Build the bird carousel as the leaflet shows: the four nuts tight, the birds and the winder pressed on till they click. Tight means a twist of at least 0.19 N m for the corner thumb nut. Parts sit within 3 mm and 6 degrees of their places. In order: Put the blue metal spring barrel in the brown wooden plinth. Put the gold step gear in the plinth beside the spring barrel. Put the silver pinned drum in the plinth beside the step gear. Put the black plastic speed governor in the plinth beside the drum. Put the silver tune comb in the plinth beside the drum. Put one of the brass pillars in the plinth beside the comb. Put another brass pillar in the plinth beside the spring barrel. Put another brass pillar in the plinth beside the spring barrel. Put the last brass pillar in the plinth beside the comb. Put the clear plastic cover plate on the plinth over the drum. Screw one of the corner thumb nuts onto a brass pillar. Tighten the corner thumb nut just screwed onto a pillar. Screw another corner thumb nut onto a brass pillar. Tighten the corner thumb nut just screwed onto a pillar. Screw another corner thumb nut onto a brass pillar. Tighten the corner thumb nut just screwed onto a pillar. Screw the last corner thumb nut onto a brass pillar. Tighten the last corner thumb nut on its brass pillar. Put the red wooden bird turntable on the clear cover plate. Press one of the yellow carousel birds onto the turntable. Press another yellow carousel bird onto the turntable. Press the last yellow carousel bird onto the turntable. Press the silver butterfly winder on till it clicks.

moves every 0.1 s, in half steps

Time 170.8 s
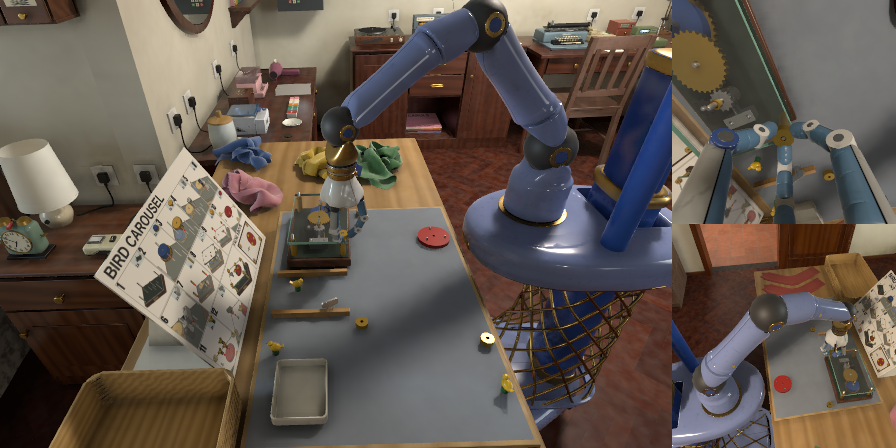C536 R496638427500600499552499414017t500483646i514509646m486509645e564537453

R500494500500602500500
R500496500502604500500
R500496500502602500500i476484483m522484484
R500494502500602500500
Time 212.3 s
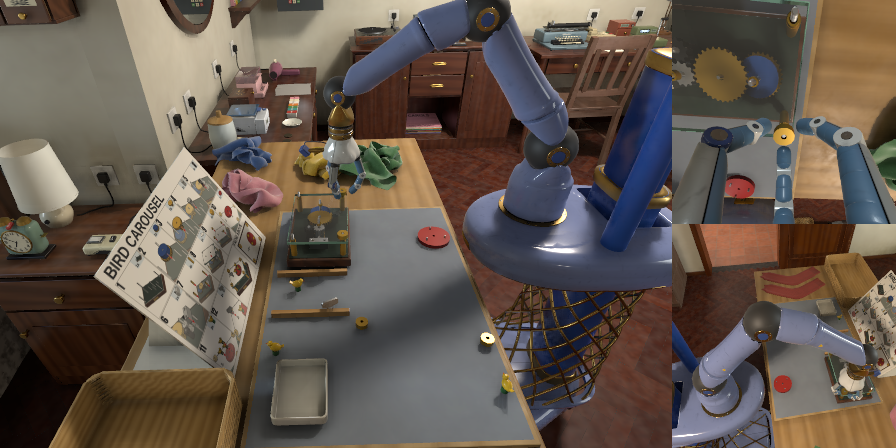C536 R497636473500600500536500593034t500475647i521513647m478513647e568534463

R500500500500396500500
R500500500500396500500
R500500500500396500500
R500498500500394500500
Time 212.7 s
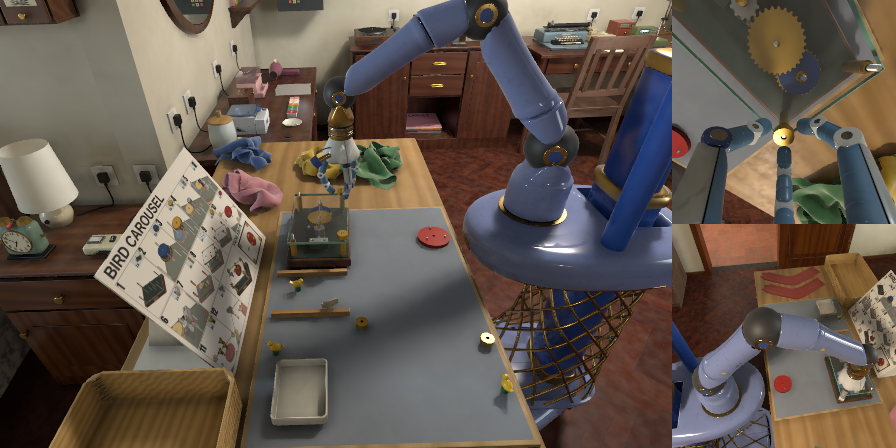C536 R497637473500600500459500591034t500475647i522513647m478513646e568534468

R500498500500394500500
R500500502500396500500
R500500500500398500500e503506530
R500498500500396500500
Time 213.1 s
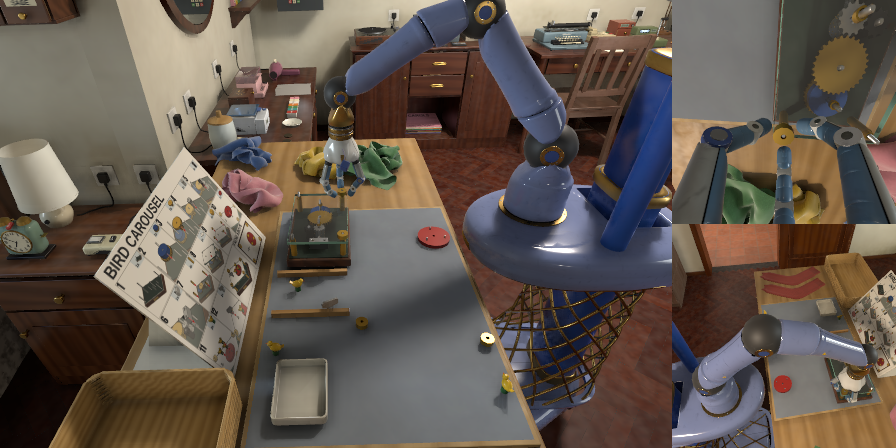C536 R497636473500600500406500535034t500475647i522513647m478513646e569535473

R500498502500396500500
R500500500500396498500
R500502500500396498500
R500500500500394500500
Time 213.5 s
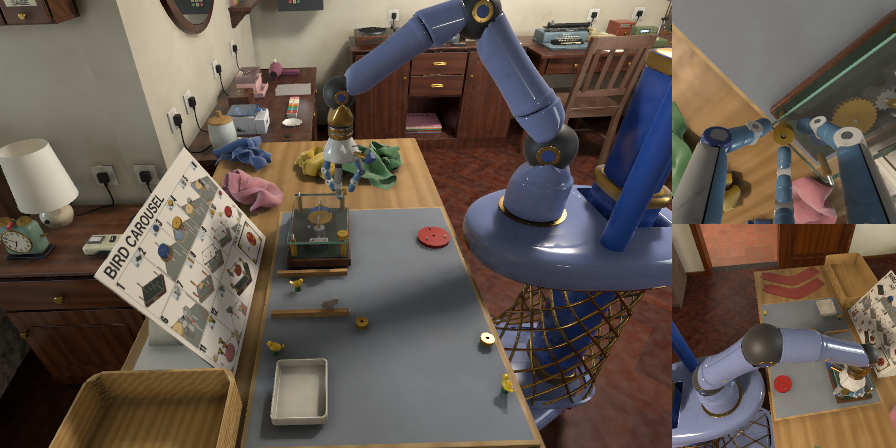C536 R497636473500600500410500457034t500475647i522513647m478513646e569537478

R500500500500396500500
R500500500500394500500
R500500500500396500500e501512534
R500500500500396500500
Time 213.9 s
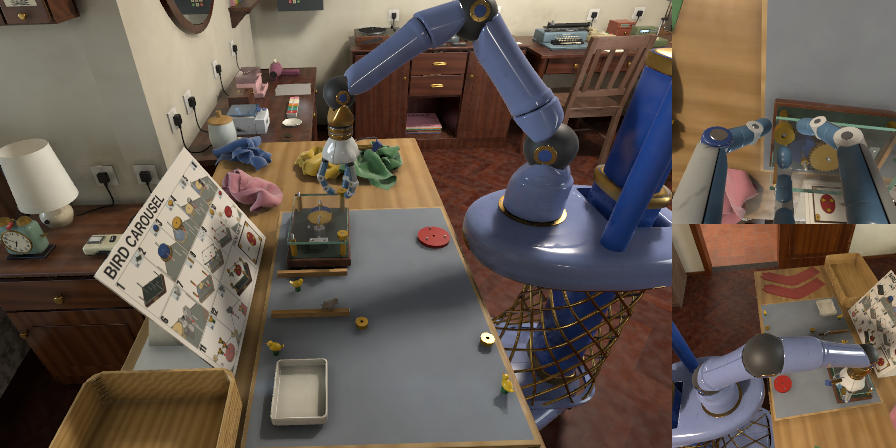C536 R497636473500600500467500406034t500475647i522513647m478513646e570538485

R500500500500396500500
R500500500500394500500
R502500500500400500500t500504500i498498500m502498500
R500498500500436500500t500506500i496497500m504497500
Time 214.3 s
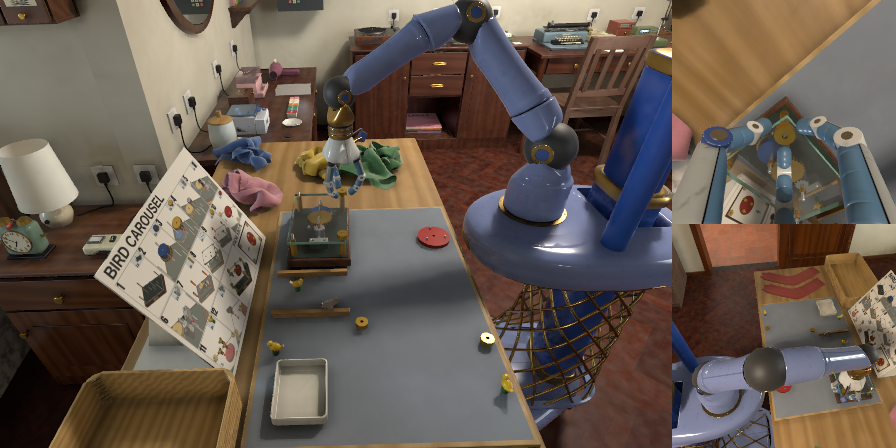C536 R497636473500600500543500410033t500476647i521512647m479513646e570541491

R500498500500476500500t500506500
R500498500500494500500t500506500i495498500m504498500
R500500500t500506500i495498500m504498500
Rt500504500i495498500m504498500
